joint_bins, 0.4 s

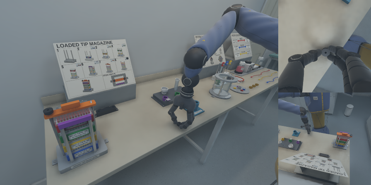R joints 113 49 -124 136 -68 -1 -5, 527 -255 26, 0 0 -100, -100 3 0, 17, tips 0 -20 176, 15 20 178, -15 19 178. Torso joints 606. Base. Camera 433 357 542, 44 -74 -50, -85 -53 4

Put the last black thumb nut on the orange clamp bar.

133 110 141 116 125 147 137 3 128 128 128 128 128 128 128 128 128 128 128 128 128
